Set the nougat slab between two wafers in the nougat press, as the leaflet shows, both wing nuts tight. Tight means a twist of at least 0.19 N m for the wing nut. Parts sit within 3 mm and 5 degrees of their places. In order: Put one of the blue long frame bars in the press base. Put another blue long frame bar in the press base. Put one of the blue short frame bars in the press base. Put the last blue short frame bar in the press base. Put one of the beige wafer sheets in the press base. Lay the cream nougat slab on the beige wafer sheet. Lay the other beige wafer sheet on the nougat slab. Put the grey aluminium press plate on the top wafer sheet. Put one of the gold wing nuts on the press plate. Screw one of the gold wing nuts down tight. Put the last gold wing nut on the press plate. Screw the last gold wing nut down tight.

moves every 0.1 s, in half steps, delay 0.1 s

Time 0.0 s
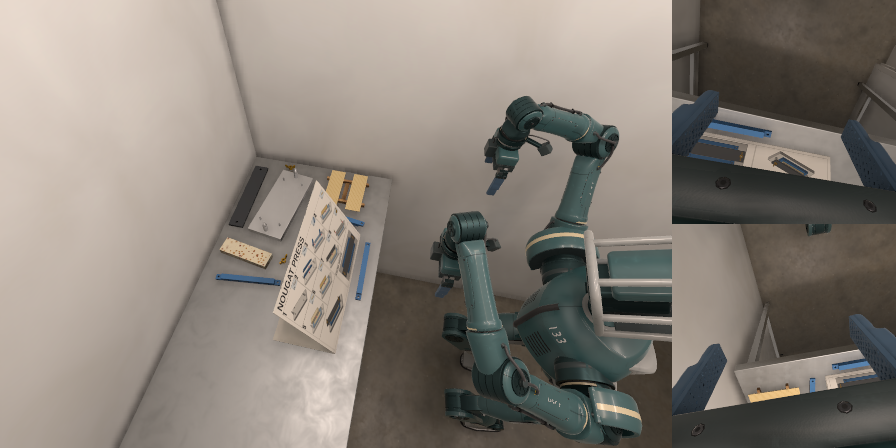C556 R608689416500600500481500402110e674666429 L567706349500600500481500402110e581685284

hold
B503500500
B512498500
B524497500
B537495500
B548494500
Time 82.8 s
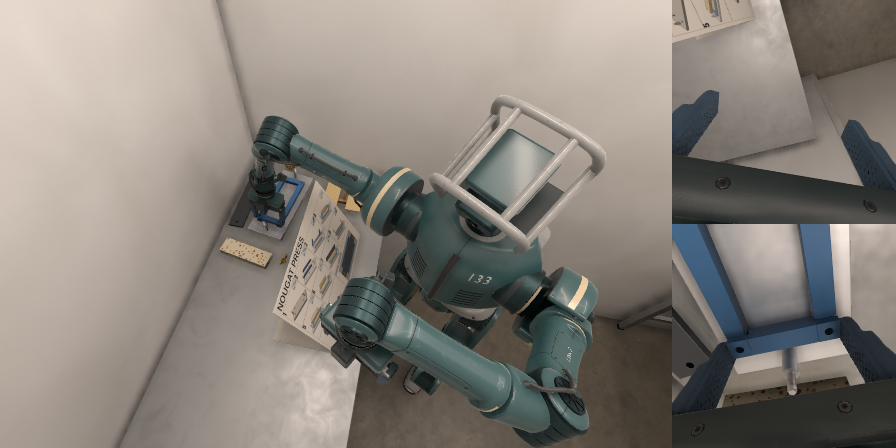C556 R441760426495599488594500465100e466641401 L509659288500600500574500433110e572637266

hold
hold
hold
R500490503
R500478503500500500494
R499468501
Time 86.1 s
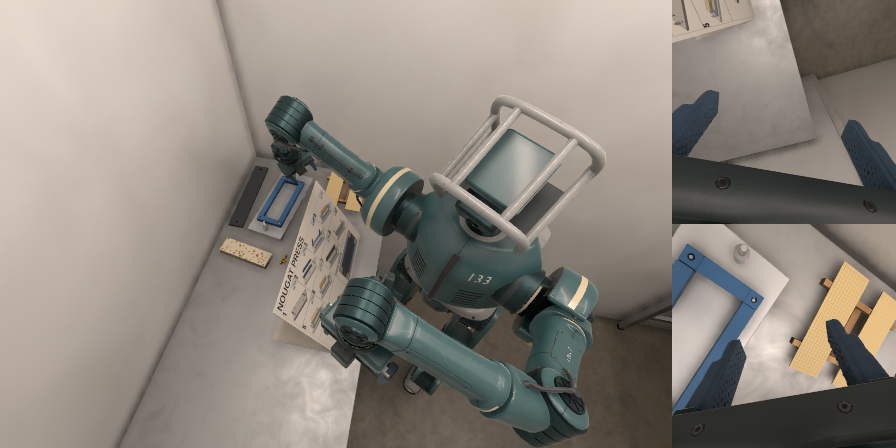C556 R476740468523590536568458560073e475630405 L509659288500600500574500433110e572637266

R540490551504424469500e511496521
R532494545499422467500
R528498535495420469500
R524502524493420469500e511496521
R521508513488420471500
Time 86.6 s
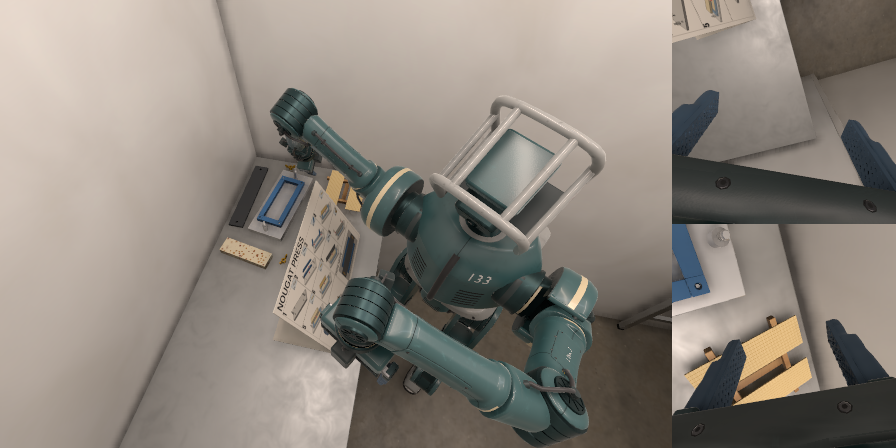C556 R483740477517586548507450586073e477629411 L509659288500600500574500433110e572637266

R517514502486422471500
R517516493484424473500
R517518483480428474500
R516522476477432477500e516496525
R518522471478436480500e510500519
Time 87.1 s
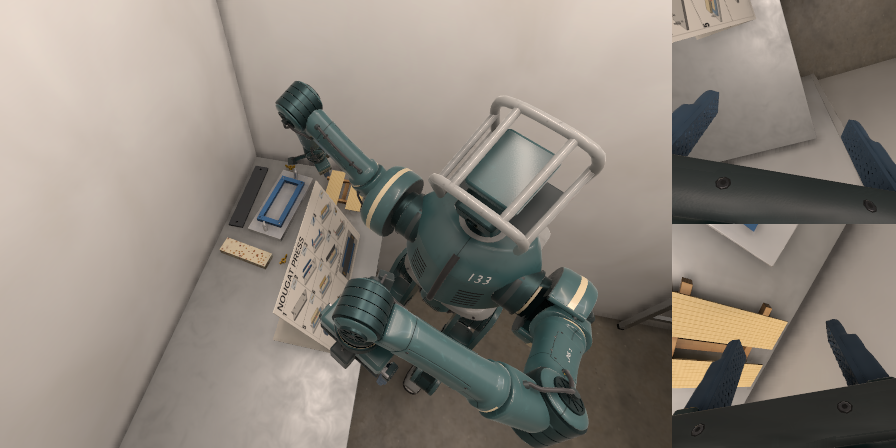C556 R487744475507590542440470574073e480628416 L509659288500600500574500433110e572637266

R521522465476440482500
R520520462478446483500e508500515
R520518462479452487500
R522516463481456488500
R516514466481462491500e508500512
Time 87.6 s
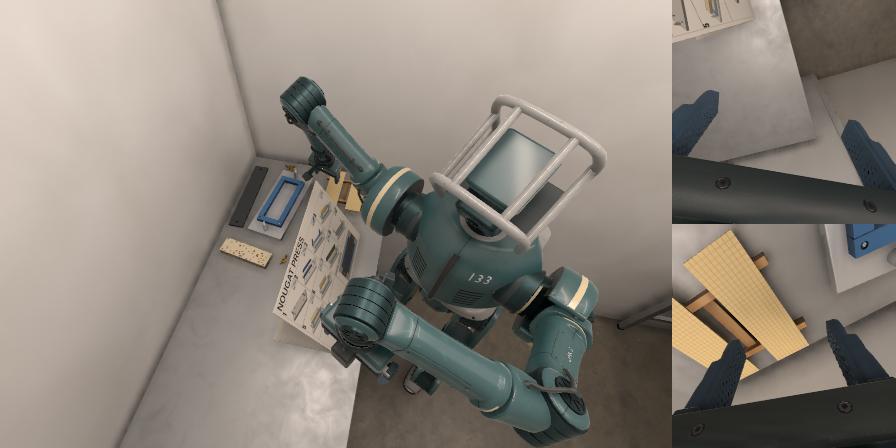C556 R493749465503596527409492541073e481629419 L509659288500600500574500433110e572637266

R515510471483470493500
R514508475487478494500
R512506484491484495500
R506504490494490498500
hold
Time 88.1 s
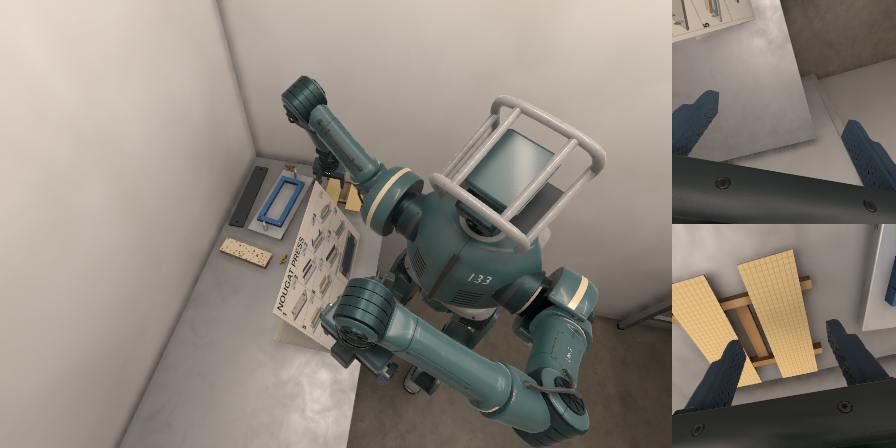C556 R496751460504598517403500523073e482629420 L509659288500600500574500433110e572637266

hold
R500500500
hold
R500500500500500500495
R502502504
R503506508
R505512515
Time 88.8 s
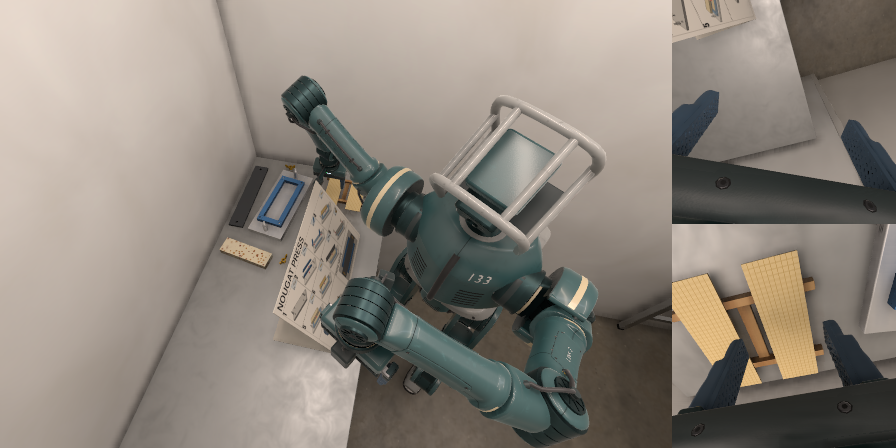C556 R497751461504599517403500523068e482630421 L509659288500600500574500433110e572637266

R507518519e512512532
R505522521
R504524520
R503526518
R502528515
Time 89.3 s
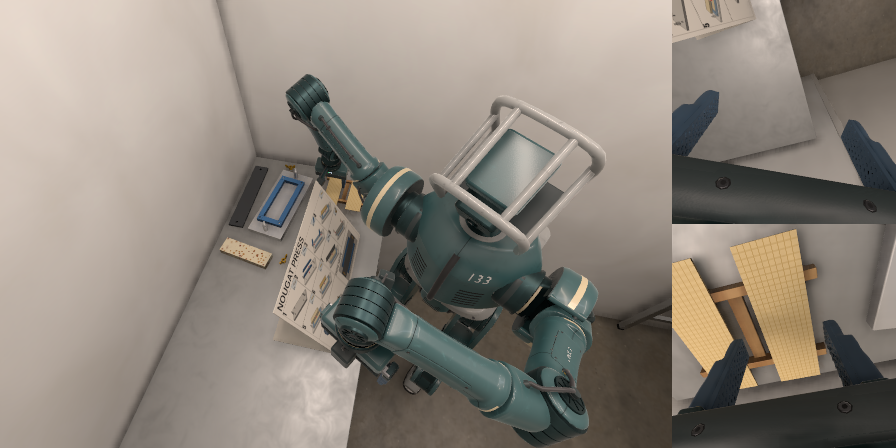C556 R498758466504599517403500523068e483634429 L509659288500600500574500433110e572638266

R504532514
R503532511
R502530507
R502526504
R500520503
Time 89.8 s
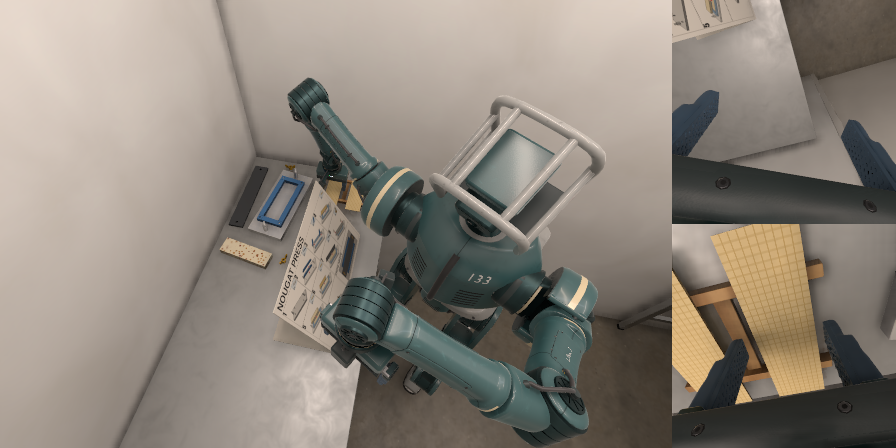C556 R498765468504599517403500523068e482641435 L509659288500600500574500433110e572638266

R499514501
hold
R500502500
hold
hold
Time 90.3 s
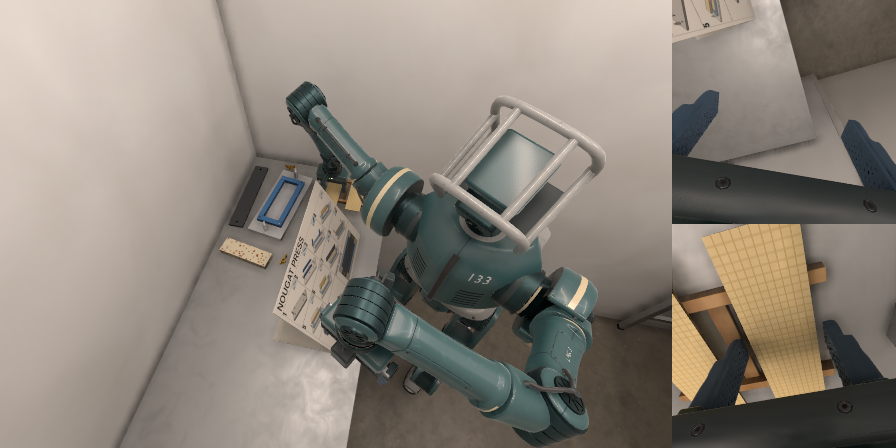C556 R498767468504599517403500523068e481643435 L509659288500600500574500433110e572638266

R500500503500500500497
R500500503500500500496
R499500501501500501509
R500500500500500500497
R500500500500500500497
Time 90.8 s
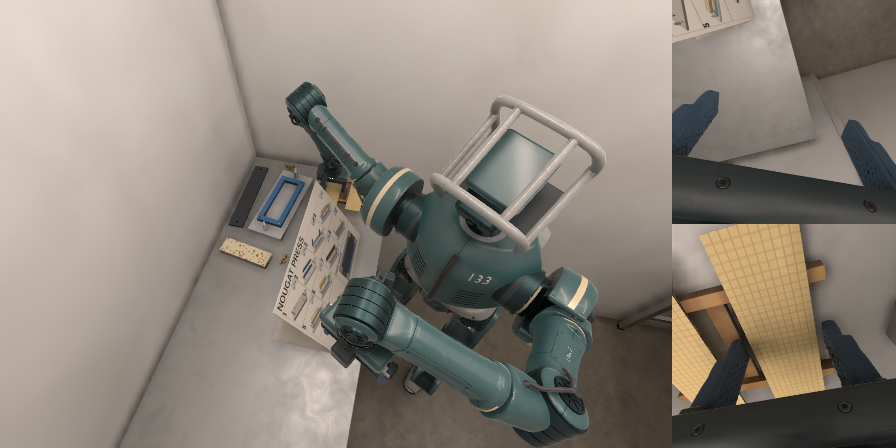C556 R498767468504598517403500522065e481643435 L509659288500600500574500433110e572637266

hold
R500500500500500500497
hold
hold
R500498500500500500497
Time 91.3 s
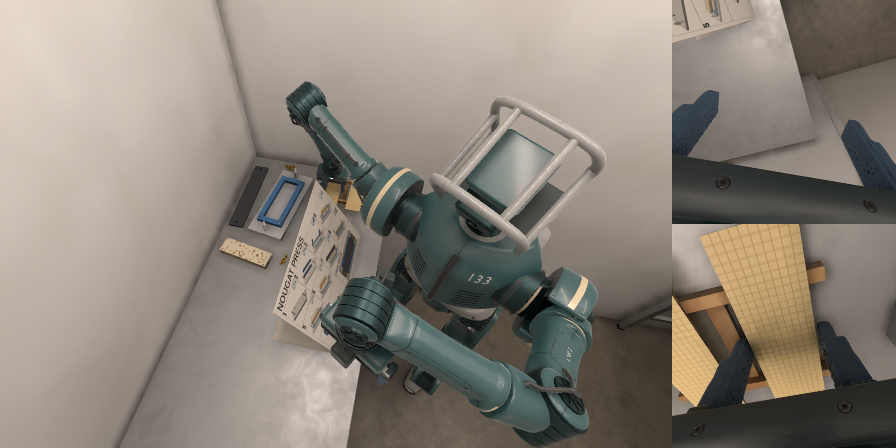C556 R498767468504599517403500523058e481643435 L509659288500600500574500433110e572637266

hold
R500500500500500500497
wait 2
R501500501500500500496
R501500501500500500509
R500500500
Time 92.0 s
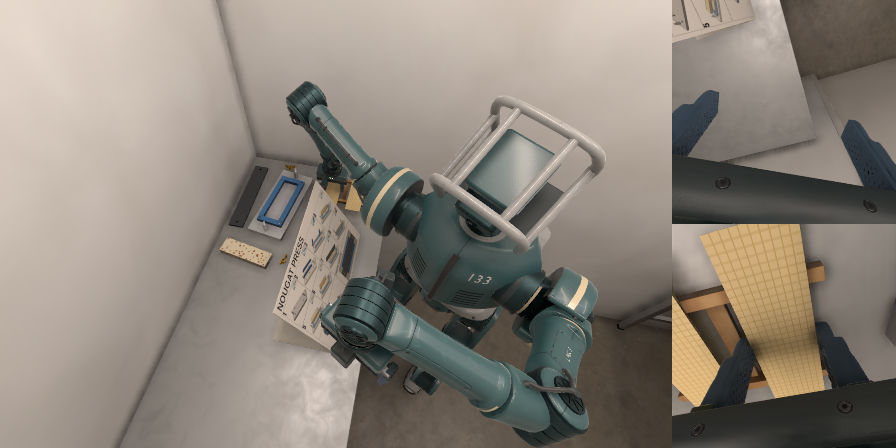C556 R498767469504598517403500523054e481643436 L509659288500600500574500433110e572637266

hold
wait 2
R500496500
R500492500
R500488500
R500486500
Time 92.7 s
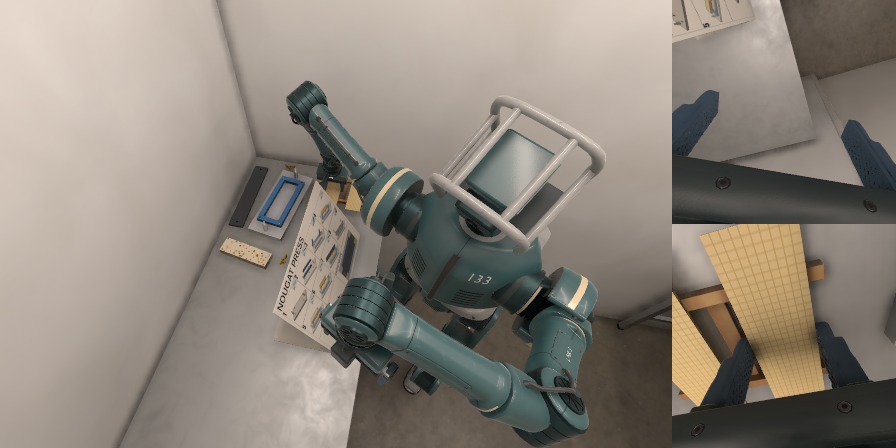C556 R498766469503598517403500523055e482641435 L509659288500600500574500433110e572637266

R500484500
R499482499
R497484497
R497488497
R499494499
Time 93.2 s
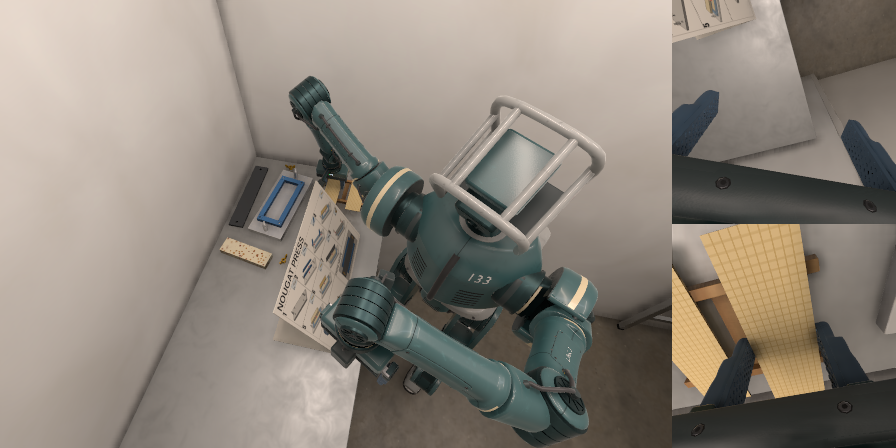C556 R498762468503598517403500523055e484638433 L509659288500600500574500433110e572637266

hold
hold
R496492499
R491482495
R484472491
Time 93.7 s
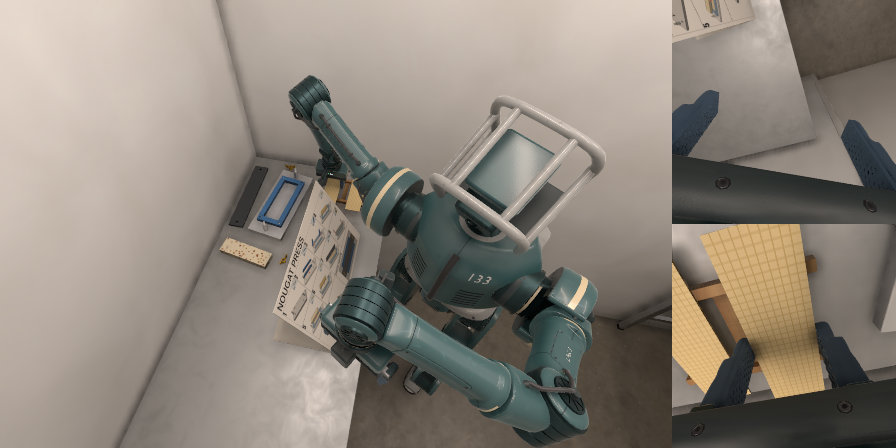C556 R497759468504599517403500523055e483636432 L509659288500600500574500433110e572637266

R478466489
R474464485501502499500
R469464481
R462470477500502500500
R457478476499504501500
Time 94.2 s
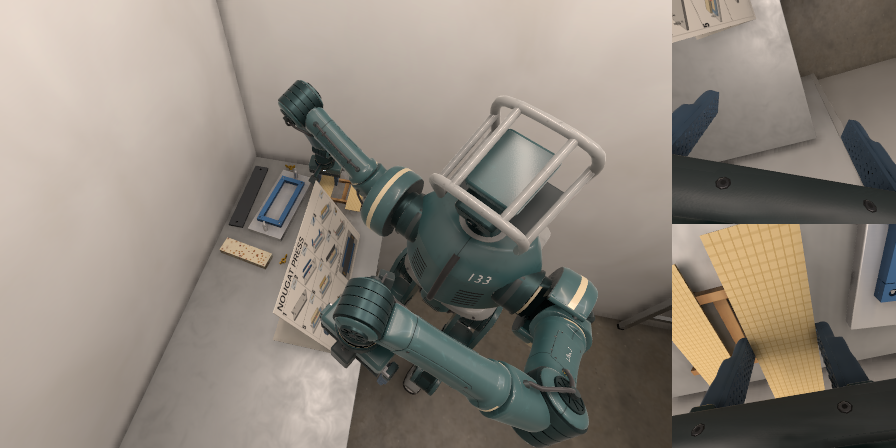C556 R491751464504598518403500523055e477632417 L509659288500600500574500433110e572637266

R454488473499504499500
R452492473499504499500
R452492473500504500500
R453494472499504501500
R452496473499504501500
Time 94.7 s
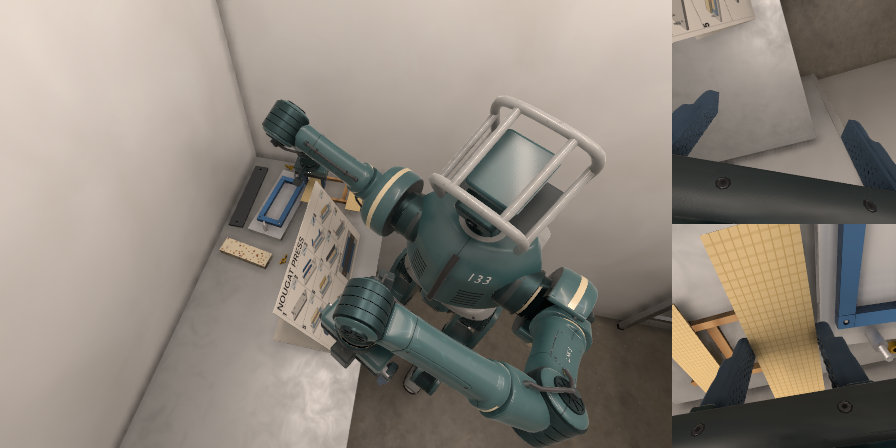C556 R479748457505598517404500527055e471634402 L509659288500600500574500433110e572637266

R449498476500506500500
R448498480500506500500
R448500483
R450504487500504500500e490512481
R450506490e494508492
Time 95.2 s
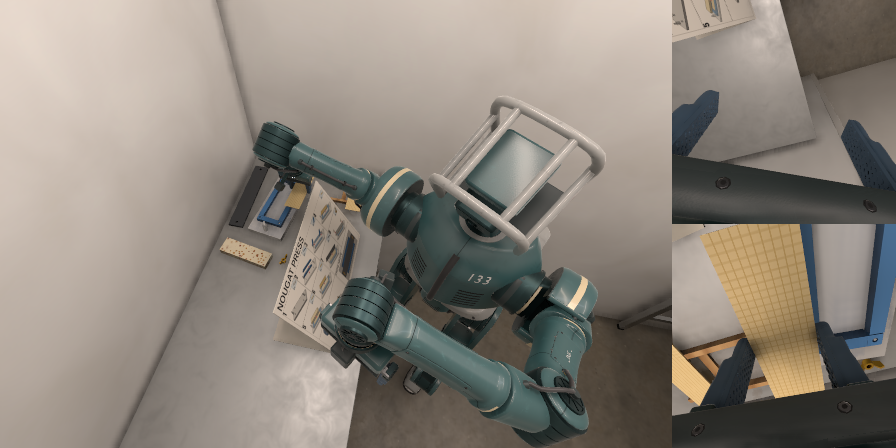C556 R466748451506598517405501531055e466639391 L509659288500600500574500433110e572637266

R447510493499504501500e494508500
R446514495e492514503
R449518497501502501500e492516509
R457524500501502501500e491516516
R472530502
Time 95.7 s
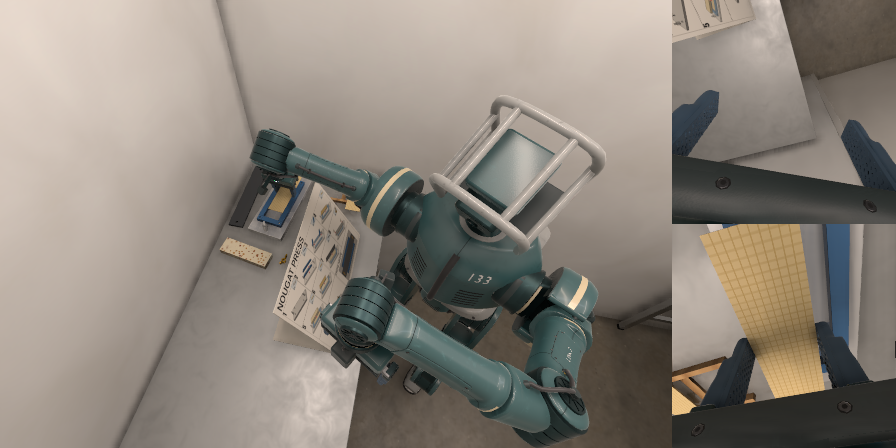C556 R453751450506598517406500534055e464642393 L509659288500600500574500433110e572637266

R485532502
R493528502
R496520499
R500510500
hold
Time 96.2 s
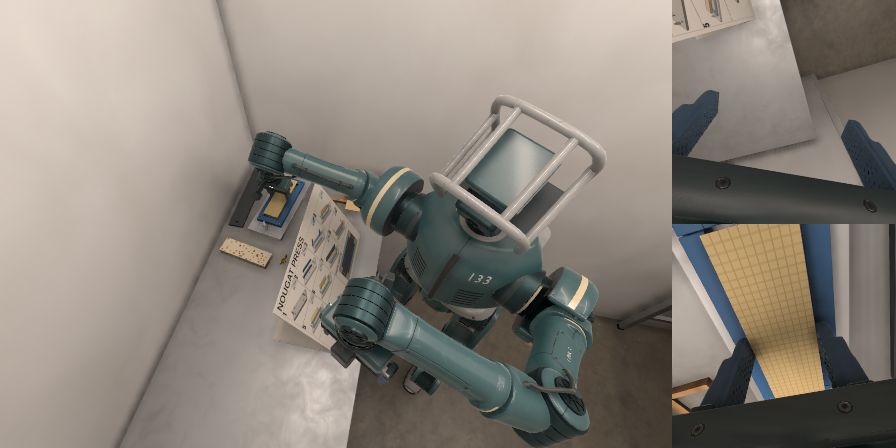C556 R449758450506598517406500534055e462647395 L509659288500600500574500433110e572637266

R500500500
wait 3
R501502499500502500500
R501504499
hold
hold
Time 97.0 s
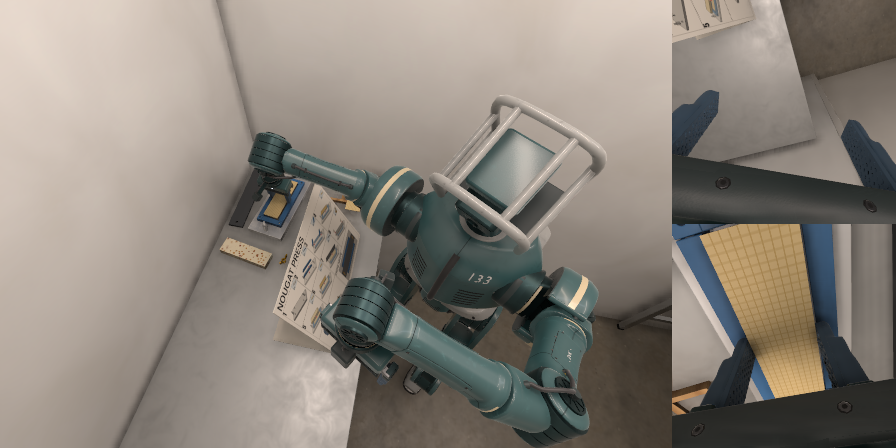C556 R450759450506598516406500535055e462647395 L509659288500600500574500433110e572637266

hold
R499500499500500500514
R499500499500500500508
hold
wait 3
R500488500500500500509
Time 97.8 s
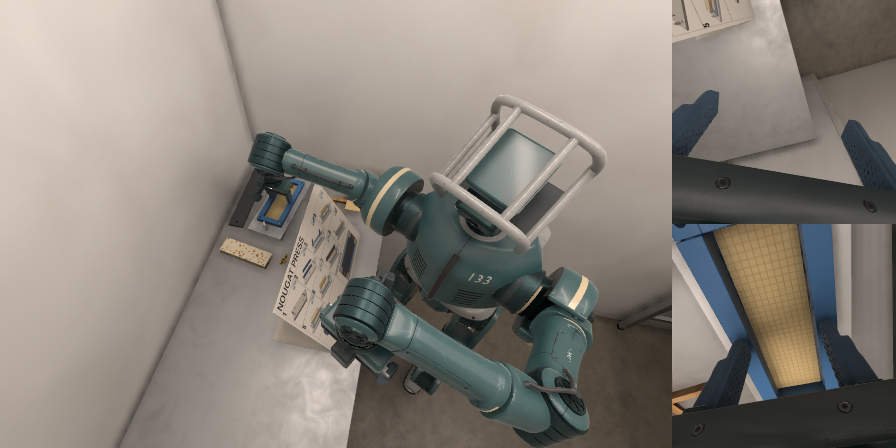C556 R449759449506598517406500535063e462647395 L509659288500600500574500433110e572637266

R500474500
R499460499
R500450500500498500500
R496442502499496499500
R493438505497496500500
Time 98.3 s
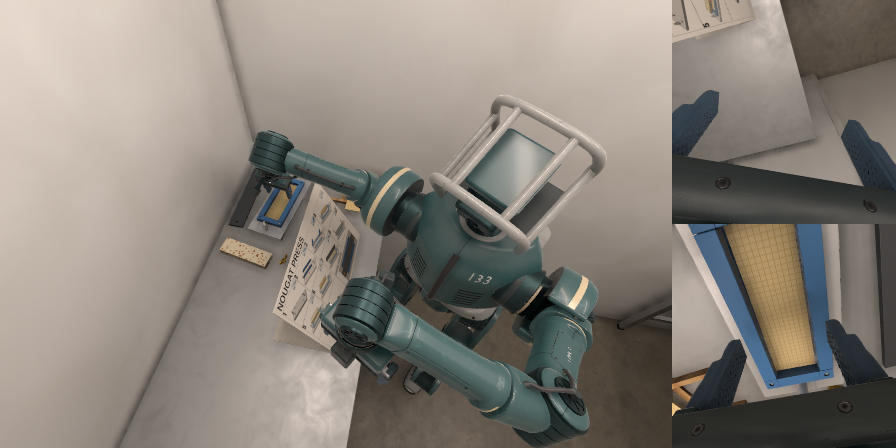C556 R449748449506599516406500534072e465641391 L509659288500600500574500433110e572637266

R492444506496494502500e520470496
R493454505496494502500
R496468504497494500500
R496478504499496499500
R497488503
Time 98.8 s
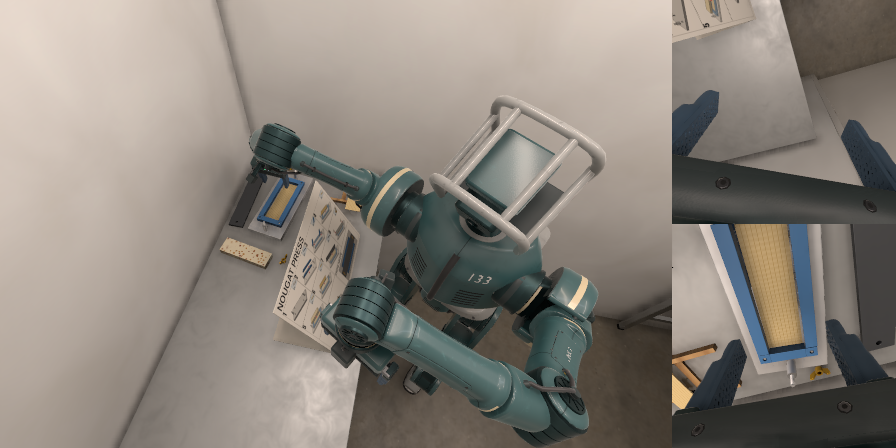C556 R447737451504599514404500529072e468636390 L509659288500600500574500433110e572637266

hold
hold
hold
R500502500499498501500
R497504497499496501500
R490506494499492504500
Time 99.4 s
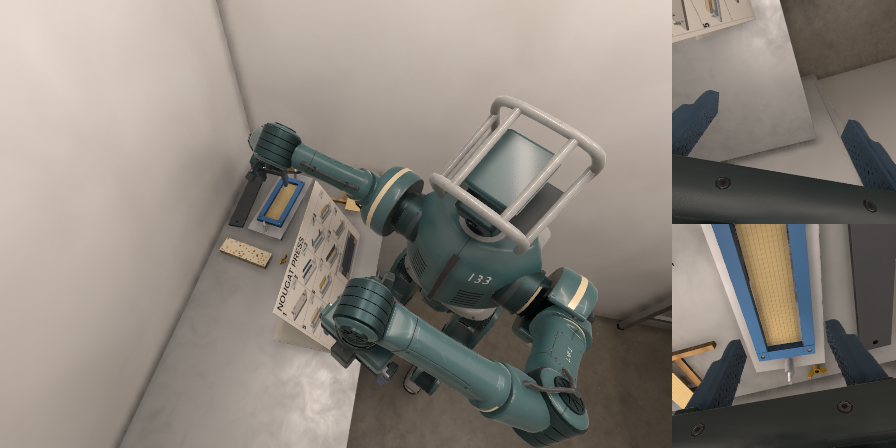C556 R447737451504599513404500528072e469635390 L509659288500600500574500433110e572637266

R479512487498488509500
R473516482498482511500e503494511
R466518478498476514500e502496510
R460520473498472517500e503494511
R454520467500468518500
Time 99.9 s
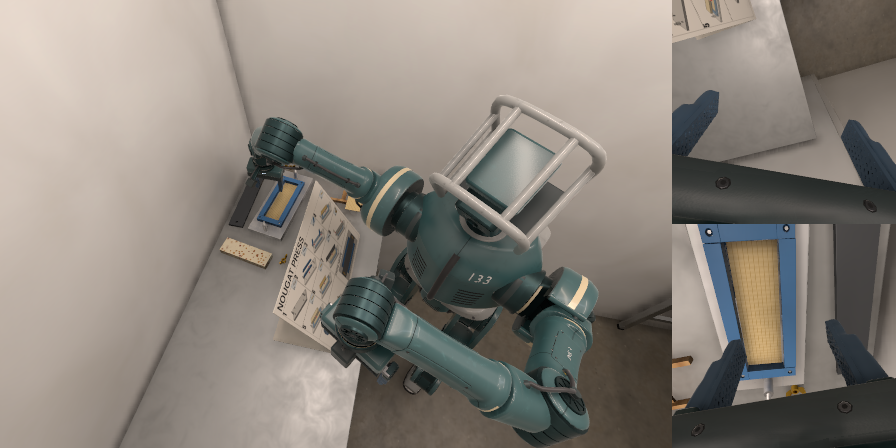C556 R440741446491599511401490511072e470634393 L509659288500600500574500433110e572637266

R450520463501466520500e510492519
R449518461503464521500e508492521
R451516456505464521500e510492522
R453512453510464519500e511488526
R457508452512464516500e511490526
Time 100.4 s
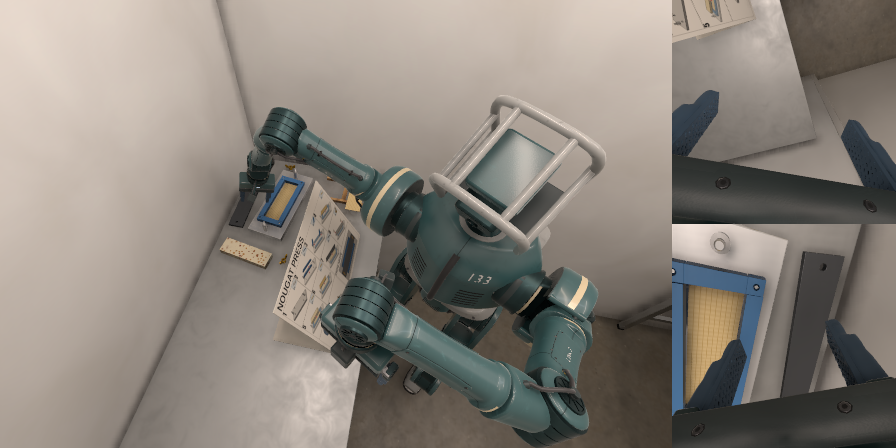C556 R427746435471595508406473479072e472632398 L509659288500600500574500433110e572637266

R463504448515464513500e513490528
R470504449516466509500e513492528
R477502448517466505500e514492529
R487500446516466500500e514494529
R497498444517468496500e513494528
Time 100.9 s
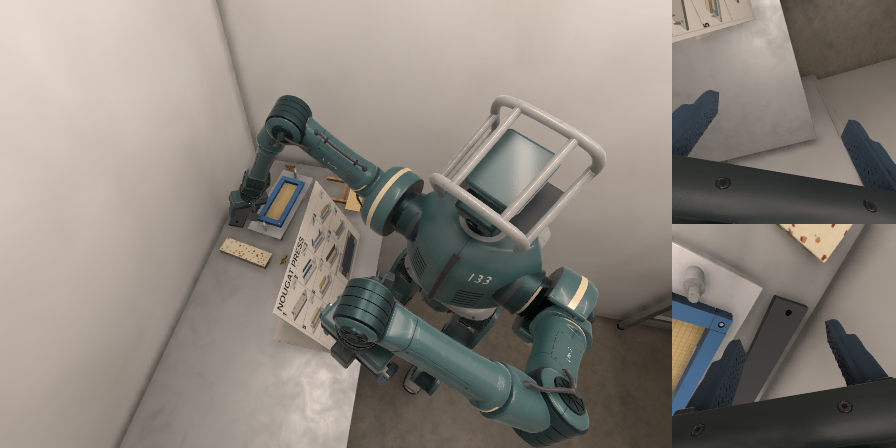C556 R420746420461591511421473445072e475630405 L509659288500600500574500433110e572637266

R505496443515468492500e513494528
R514494443515466486500
R518494444512466484500
R524492443510466482500
R527490446507468483500e511498523
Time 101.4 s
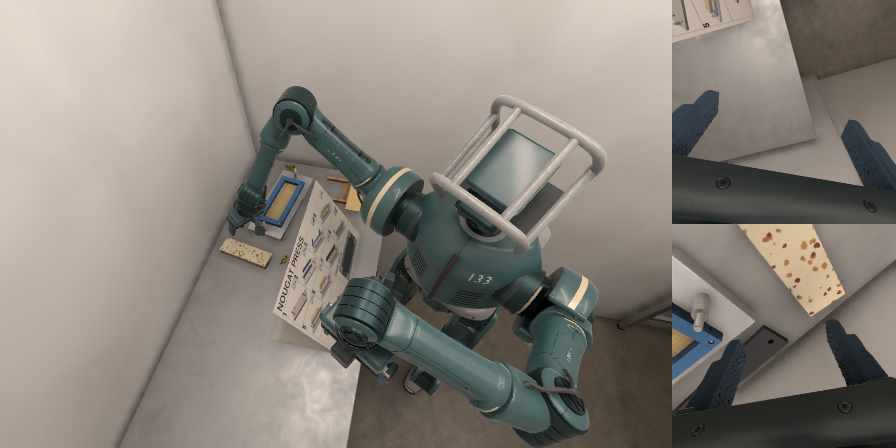C556 R424745407468594512437488424072e478629412 L509659288500600500574500433110e572637266

R530490449505468483500e509498516
R528490453502470483500
R529490459502472483500e507502517
R525488466500476484500
R521490470499482489500e505500507
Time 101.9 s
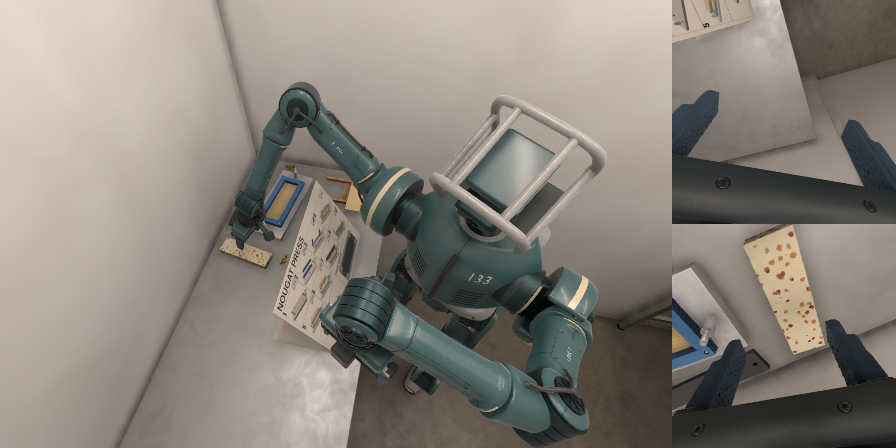C556 R432742396480598508457499410072e480628416 L509659288500600500574500433110e572637266

R516492476499486492500
R511496488500490494500
R505498494
hold
hold
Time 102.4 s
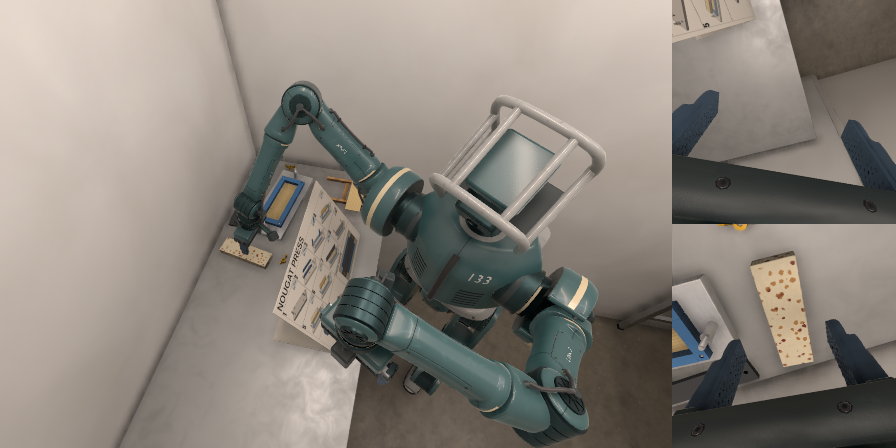C556 R434741392484598506464500407072e481629418 L509659288500600500574500433110e572637266

R499502499500500500497
R494506500500500500496
R490514505500500500509
R486520506
R482526508500502500497
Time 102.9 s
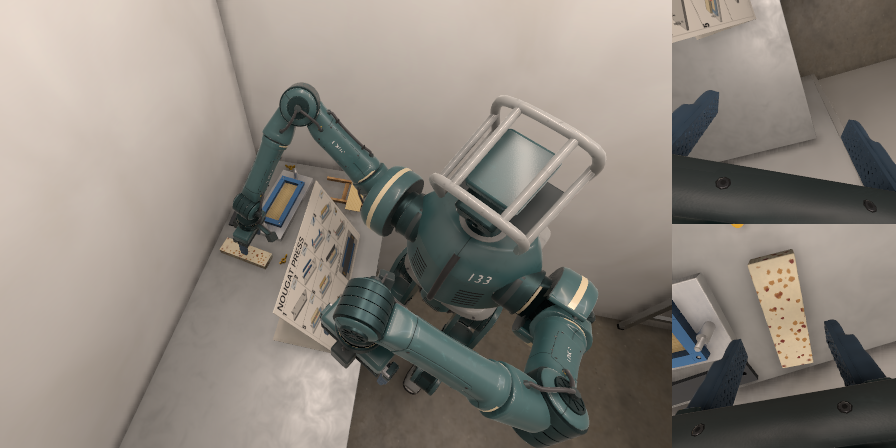C556 R432743393484598506464500407070e479631418 L509659288500600500574500433110e572637266

R479532508
R479536508e474526493
R481536507
R483536507
R483538507
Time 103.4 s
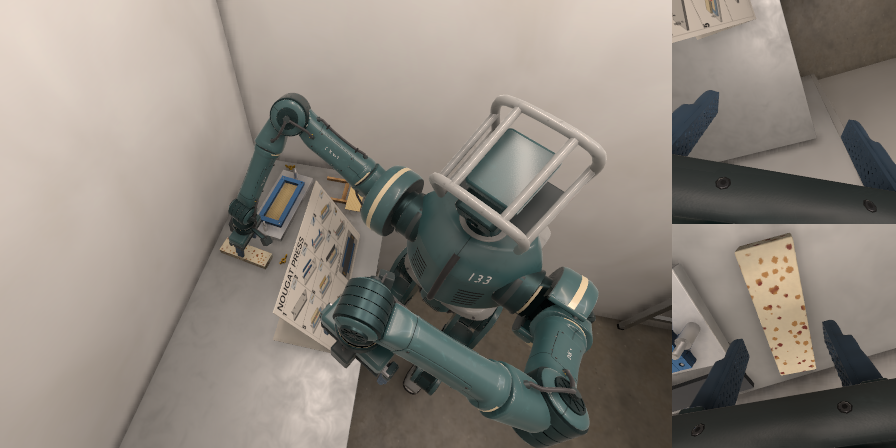C556 R427753395484599506463500407067e473638417 L509659288500600500574500433110e572637266

R485538505500500500504
R486540506
R489538506
R492534506500500500497
R495528503
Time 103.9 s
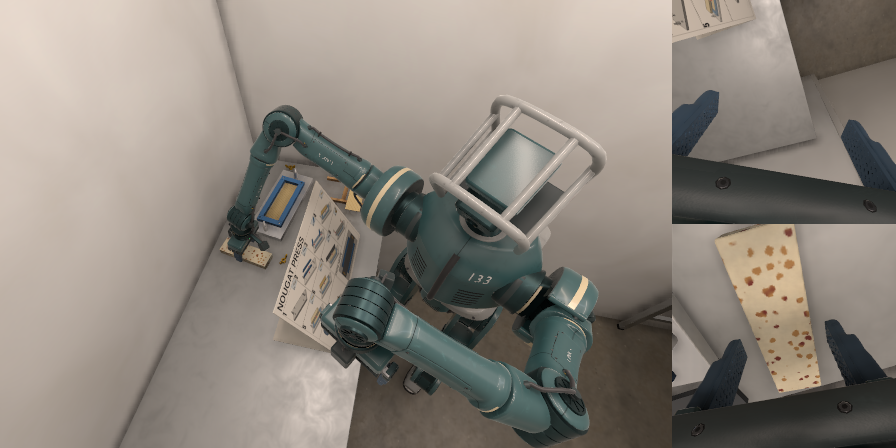C556 R424762396485599506463500407070e468646417 L509659288500600500574500433110e572637266

R496520502
R499514499
hold
hold
hold
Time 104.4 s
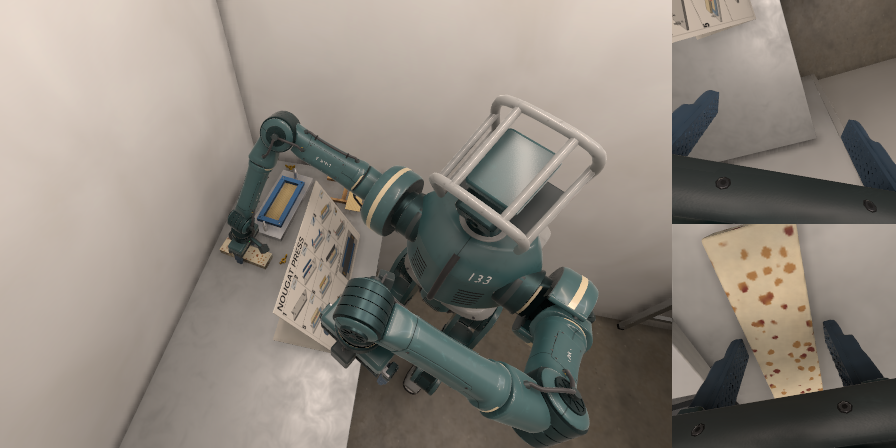C556 R424765396484599506463500407068e466649417 L509659288500600500574500433110e572637266

R496502502500500500494
R495502503
hold
R500502500500500500494
R500502500
R500500500500500500494
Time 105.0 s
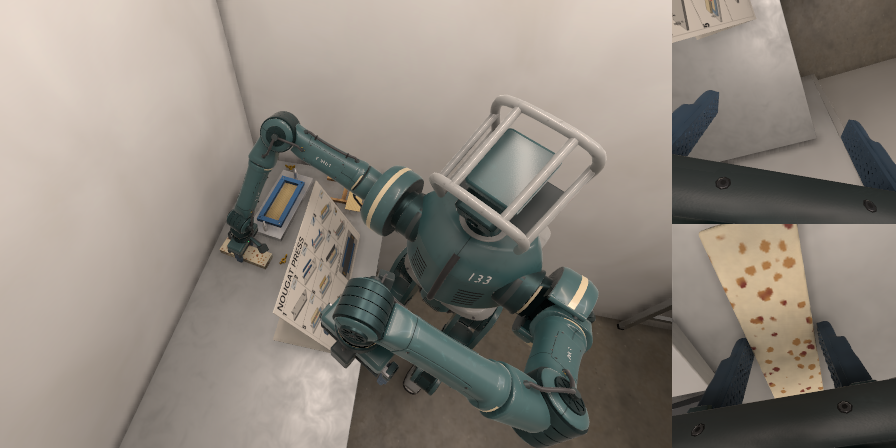C556 R423766397484599506463500407056e466650417 L509659288500600500574500433110e572637266

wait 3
R500500500500500500494
hold
hold
R500498500
R499496501
R499492501
R501490501
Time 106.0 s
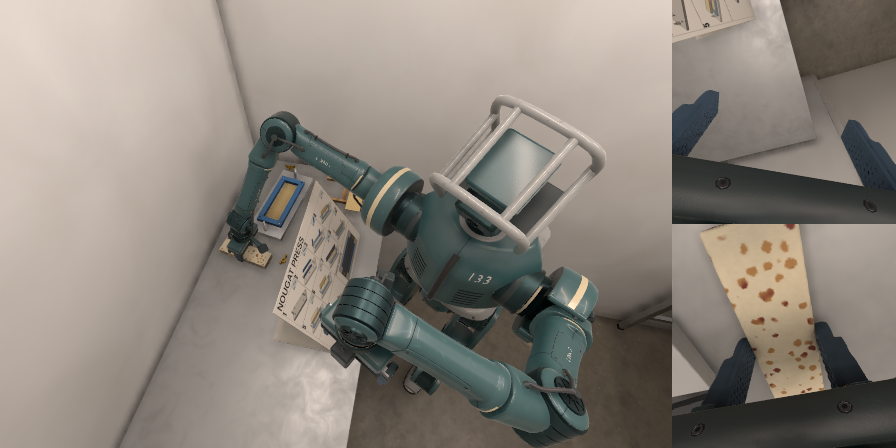C556 R423765397485599506463500407054e466649418 L509659288500600500574500433110e572637266

R503488500
R501486499
R501484499
R501486499
hold
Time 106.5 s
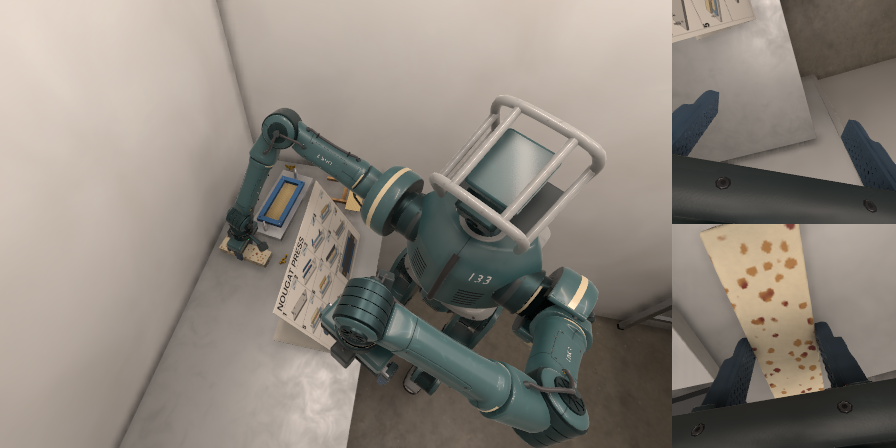C556 R423762397484599506463500407054e468647418 L509659288500600500574500433110e572637266

hold
hold
R503488500
R506476502500500503500e511476494
R509464502
R513456503500502500500
